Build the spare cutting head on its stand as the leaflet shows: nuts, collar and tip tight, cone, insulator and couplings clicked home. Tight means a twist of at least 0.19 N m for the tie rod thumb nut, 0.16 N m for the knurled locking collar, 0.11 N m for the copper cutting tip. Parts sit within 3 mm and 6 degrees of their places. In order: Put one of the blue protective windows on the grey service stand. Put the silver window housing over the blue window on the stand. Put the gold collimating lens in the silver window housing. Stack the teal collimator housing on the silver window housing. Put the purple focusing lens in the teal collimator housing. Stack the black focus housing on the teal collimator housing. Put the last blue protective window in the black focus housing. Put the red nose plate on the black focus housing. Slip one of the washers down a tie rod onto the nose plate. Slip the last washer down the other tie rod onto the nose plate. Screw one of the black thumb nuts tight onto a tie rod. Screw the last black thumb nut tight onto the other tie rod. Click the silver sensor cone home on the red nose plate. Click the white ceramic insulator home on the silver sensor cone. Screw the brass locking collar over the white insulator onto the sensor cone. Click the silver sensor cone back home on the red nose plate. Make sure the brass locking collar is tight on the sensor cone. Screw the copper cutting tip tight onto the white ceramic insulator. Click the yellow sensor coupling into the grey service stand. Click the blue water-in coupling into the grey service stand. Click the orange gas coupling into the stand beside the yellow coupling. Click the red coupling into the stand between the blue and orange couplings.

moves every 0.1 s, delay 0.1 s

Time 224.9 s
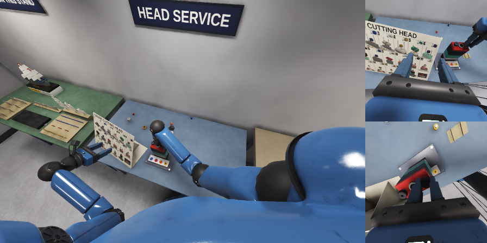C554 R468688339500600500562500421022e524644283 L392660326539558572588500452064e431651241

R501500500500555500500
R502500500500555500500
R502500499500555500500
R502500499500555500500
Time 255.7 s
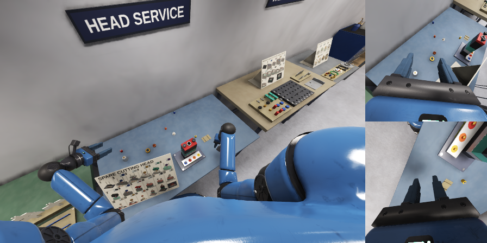C554 R564699342500600500405500532033e551652264 L392660326539558572588500452064e431651241

L488494501
L480506503
L474521504500501500500
L476532505498507501500
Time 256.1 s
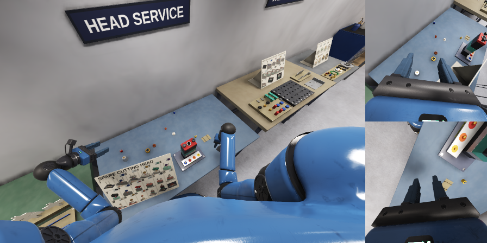C554 R564699342500600500405499532033e551652264 L385662327540558572588500452064e425649244

L483537505497515503500
L491534503495525505500
L496529500493532506500
L499524498494535508500
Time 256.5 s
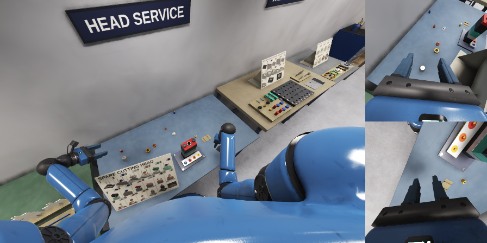C554 R564699342500600500405500532033e551652264 L379678329558565549564500424064e410642255

L500522497495536509503
L500520497496536509500
L500519497497536510500
L500519497498536510500
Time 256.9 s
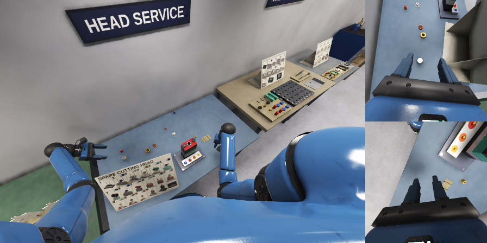C554 R564699342500600500405500532033e551652264 L379687328566574515521501402064e400630270

L500518498500536510500
L500517499502536510500
L499517499503536510500
L499517500504535510500
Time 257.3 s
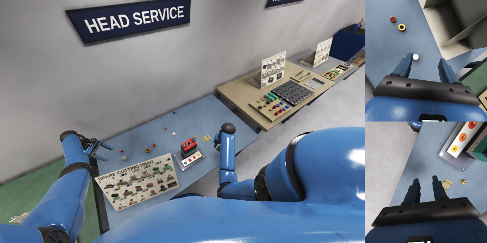C554 R564699342500600500405500532033e551652264 L378695327553583481466501406067e399621283

L499516501505535509500
L499516501506536507500
L500516502507536506500
L501516504509536506500
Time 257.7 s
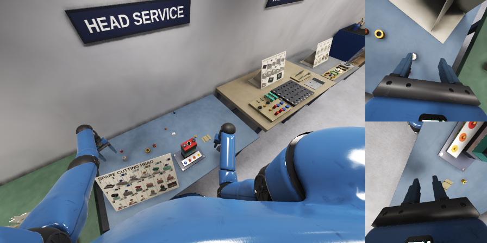C554 R564699342500600500405500532033e551652264 L378702327527590466421500438067e407624286

L501517504509536505500
L502516504509536503500
L503516505509536502500
L504517506510536500500
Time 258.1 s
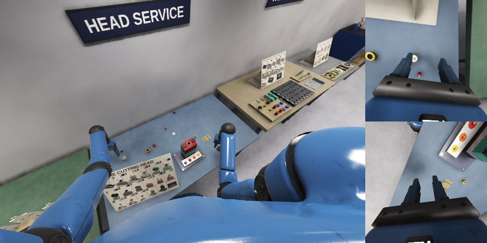C554 R564699342500600500405500532033e551652264 L378709329503596471401500489067e417633279

L506517507510536499500
L507517507509536498500
L508517506509535497500
L509518506508534496500
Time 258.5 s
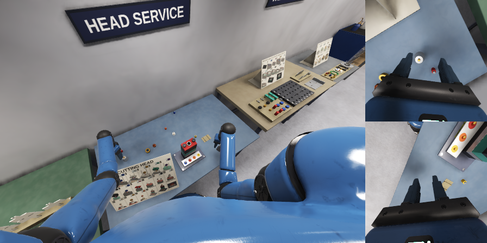C554 R564699342500600500405500532033e551652264 L381717332494599486410500544067e423640272

L510518506507531495500
L509516505505526495500
L507515504504521496500
L505511503503515497500
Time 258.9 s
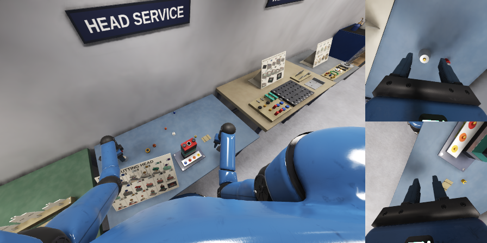C554 R564699342500600500405500532033e551652264 L385725335497600497438500578067e423641270

L503508501502509498500
L501505500501505499500
hold
hold
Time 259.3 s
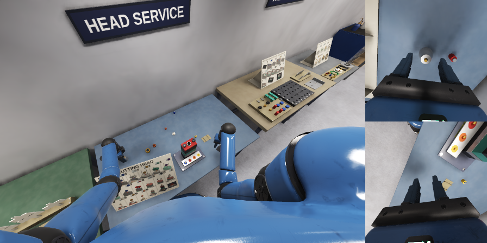C554 R564699342500600500405500532033e551652264 L386728336500600500448500586067e423640270

L501510499
L502520499500500499500
L501522500
L500518501500500500460
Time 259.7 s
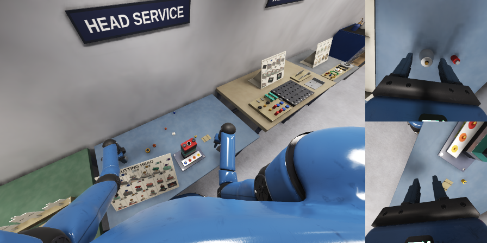C554 R564699342500600500405500532033e551652264 L387734335500600500449500586067e421638274

L500512500500500500460
L500506500500500500460
hold
L501500499500500500460
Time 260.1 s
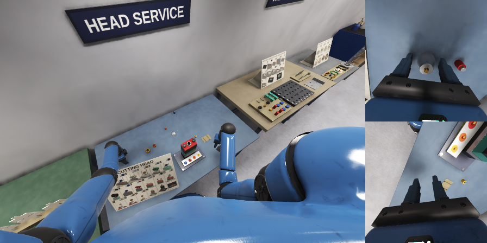C554 R564699342500600500405500532033e551652264 L387739336500600500449500586056e419635278

L501500499500500500460
L500500500500500500490
L500500500500500500490
L500500500500500500490
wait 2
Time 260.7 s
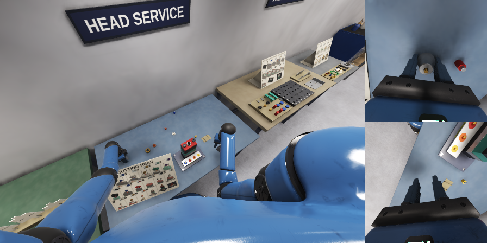C554 R564699342500600500405500532033e551652264 L387739335500600500449500586042e419635278

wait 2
L500498500
L500494500
L501488501
L504482502
L515472509
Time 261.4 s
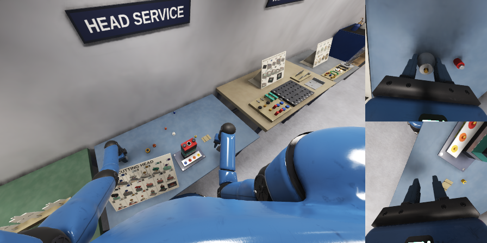C554 R564699342500600500405500532033e551652264 L387735336500600500449500586042e422638273

L529466515
L540465519
L546465521
L550467520
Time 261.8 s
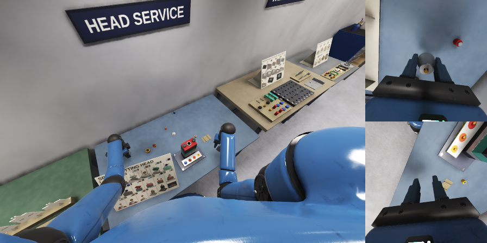C554 R564699342500600500405500532033e551652264 L401720343500600500448500586042e431642270

L552469518
L553469516
L554470514
L555471512
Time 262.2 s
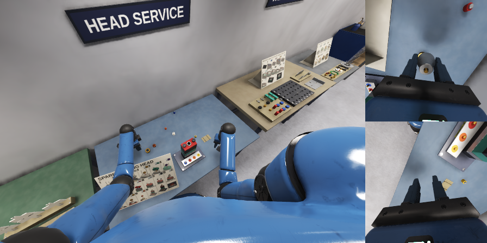C554 R564699342500600500405500532033e551652264 L424706350500600500448500586042e439643271

L556471510
L556472508
L557473506
L557474503
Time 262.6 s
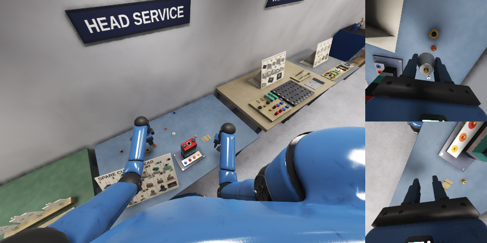C554 R564699342500600500405500532033e551652264 L448694354500600500448500586042e447641274

L558475500
L558476498500501499500
L558477495
L558479493500500499500
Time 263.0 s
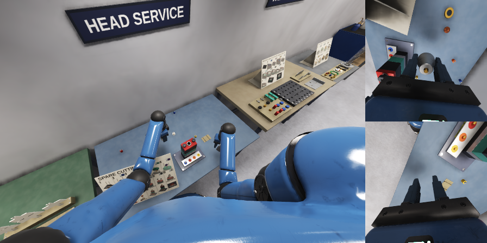C554 R564699342500600500405500532033e551652264 L474683353500600500449500586042e457639277

L558482490
L556487488
L551492487
L542500487
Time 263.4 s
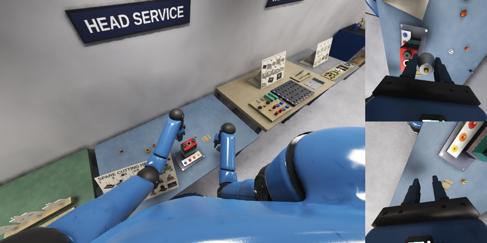C554 R564699342500600500405500532033e551652264 L499676349500600500449500586042e467636278

L531508488
L518512492
L507512496
L502508499
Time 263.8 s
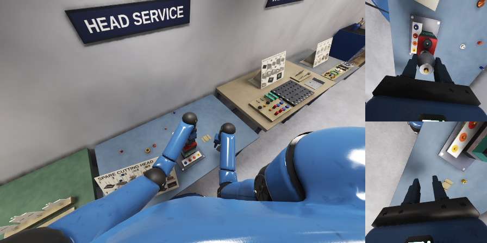C554 R564699342500600500405500532033e551652264 L511680344501600500449500586042e471636276

hold
L500500500
hold
hold
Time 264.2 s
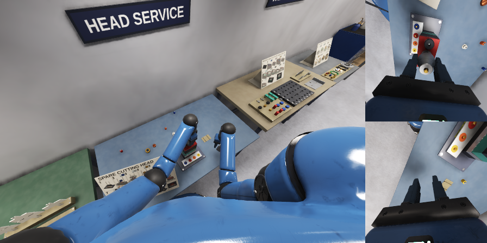C554 R564699342500600500405500532033e551652264 L512682344501600500449500586042e471636276

hold
L500510501
L500519501
L500516500
L500508500
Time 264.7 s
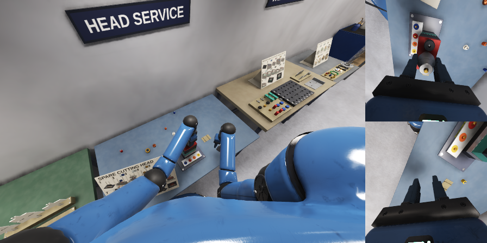C554 R564699342500600500405500532033e551652264 L512687344501600500449500586042e471636276

L500504500
L500504500
hold
hold
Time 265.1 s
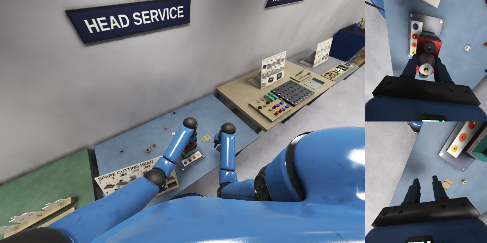C554 R564699342500600500405500532033e551652264 L512689345501600500449500586042e471636276

hold
L500502499
L500504499
L500504500
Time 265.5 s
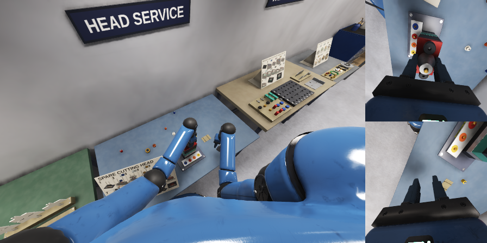C554 R564699342500600500405500532033e551652264 L512690345501600501449500586042e471636275

L499506500
L499508500
L499510500
hold
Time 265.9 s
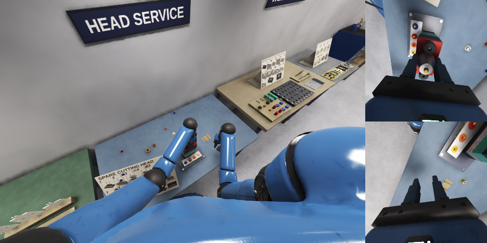C553 R564699343500600500405499532033e551652265 L512690346501600501449500586042e471636277

L499508499
L499504499
L499499499
L499497499
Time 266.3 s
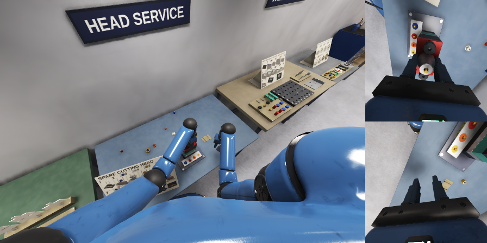C554 R564699342500600500405500532033e551652264 L512690345501600501449500586042e470637275

hold
hold
hold
hold
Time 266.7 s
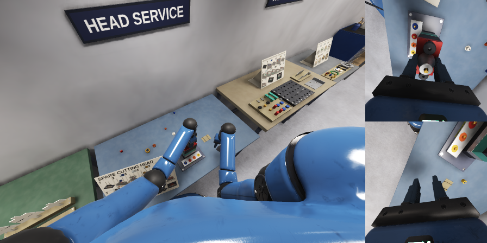C554 R564699342500600500405500532033e551652264 L512690344501600501449500586042e470637275

hold
L499498499500500499510
L499498499500500499509
hold
L499498499499500500500
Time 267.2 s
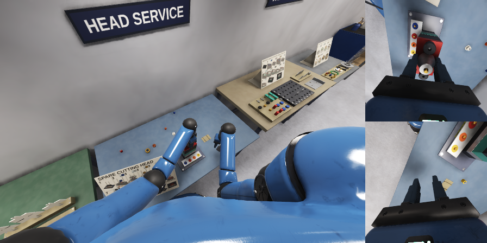C554 R564699342500600500405499532033e551652264 L511690344502600501449500586045e470637275

hold
L500500500
hold
hold
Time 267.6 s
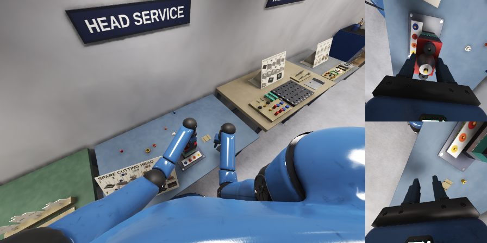C554 R564699342500600500405500532033e551652264 L512690345502600500449501586051e471636276

hold
hold
hold
R503494500 L500484499
R508488502500500500503 L498469502500499500500
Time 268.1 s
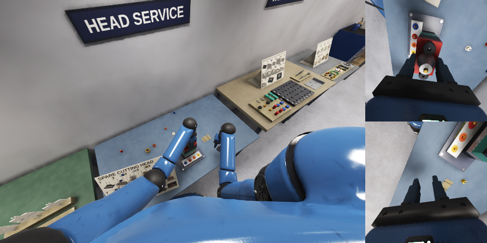C554 R564698342500600500405500532033e551652264 L512687344502600500449501586051e471636276

R517488505 L489466513500494501500
R527492507500500500512 L478469524499487502500
R535497508 L468476534498481502500
R538501510 L460483540497476502500
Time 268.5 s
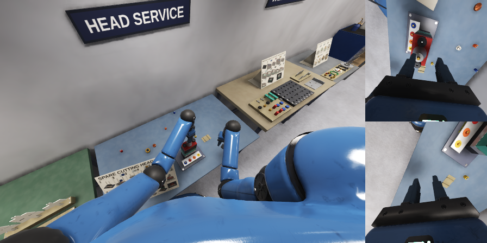C553 R573694345499600500405499532045e553651270 L505675352500600500437500578051e469631284

R533505509 L454487540497472502500
R525507506 L451489538497469503500
R516507503500500499500 L449490534497466503500
R508506501 L449489530496465502500
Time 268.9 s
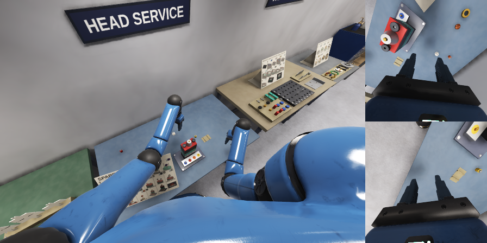C554 R587697348499600500405499532045e557650274 L481669371498600493407500536051e462620298

R503504500 L448490526496464501500
R501502500 L447491523496463500500
L447492519496462500500
R499500500 L448492515496462500500
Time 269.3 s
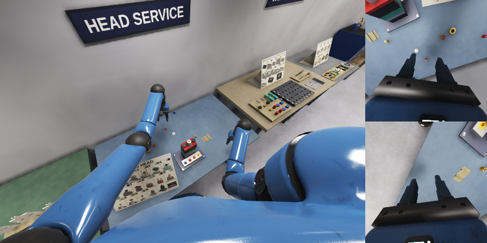C554 R588698348500600500405500532045e557650275 L458665382503599486402500480051e450606310

L448493510496462499500
L448493505496462498500
L448494500497463497500
L448494497498463497500
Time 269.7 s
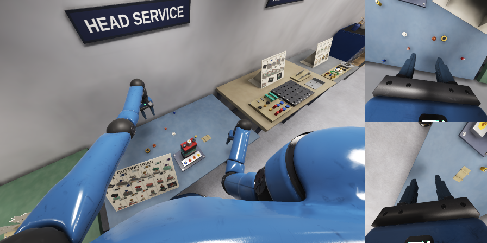C554 R588699348500600500405500532045e557650275 L438662385513598484425500434051e435597314

L449495492498463496500
L450495489498463496500
L450496484498462496500
L450496480499462495500
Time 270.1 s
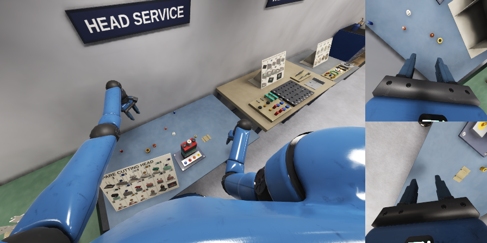C554 R588699348500600500405500532045e557650275 L415660381526596493474500404051e420605307

L450497475500463495500
L451497471501463496500
L452498466501463496500
L453499462501465496500
